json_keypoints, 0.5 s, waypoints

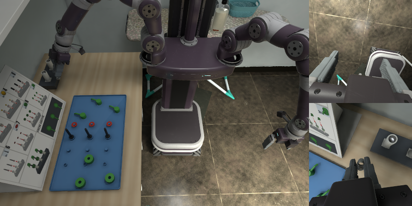R 155 -647 931, 31 -41 -86, -81 -59 -1, 18. L 450 371 777, 0 0 -100, 0 -100 0, 94. Base. Camera 839 -182 1633, -59 0 -81, -1 100 1
{"right": {"points": [117.9, -598.3, 1034.4, 169.9, -636.2, 931.3, 139.2, -658.6, 931.1]}, "left": {"points": [450.7, 371.6, 897.3, 450.4, 314.5, 777.4, 450.4, 428.5, 777.3]}, "base": [0.0, 0.0, 0.000]}

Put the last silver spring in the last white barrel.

{"right": {"points": [-51.6, -667.9, 1041.7, -1.3, -714.5, 941.9, -28.8, -732.8, 942.0]}, "left": {"points": [450.9, 371.3, 897.2, 450.6, 314.5, 777.1, 450.6, 428.5, 777.3]}, "base": [-0.1, -0.2, 0.000]}
